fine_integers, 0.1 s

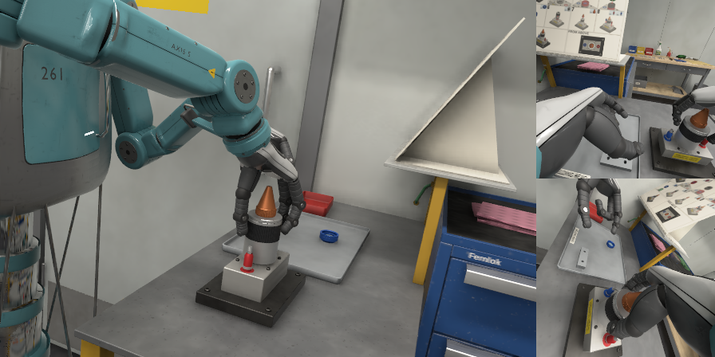R 518 -59 115, -1 -1 -100, 65 76 -1, 57, tips 15 11 124, 24 83 125, 6 83 126. L 475 107 151, 26 -67 -69, -93 -36 0, 35, tips 15 -12 124, 15 -81 125, 6 -43 74. Base. Camera 662 -709 347, -21 95 -23, 96 25 14
51845,-5895,11495,-10890,-29448,173,5650,1526,1109,12449,2371,8254,12548,647,8265,12564,47485,10665,15083,20949,-14360,8938,3512,1521,-1208,12448,1549,-8092,12546,637,-4347,7443,0,0,0

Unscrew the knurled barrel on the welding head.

51978,-5862,11599,-15776,-27148,81,5618,1548,1038,12452,2370,8231,12548,645,8294,12564,47493,10657,15089,20952,-14360,8938,3511,1526,-1164,12409,1553,-8155,12537,635,-4413,7446,8,4,2
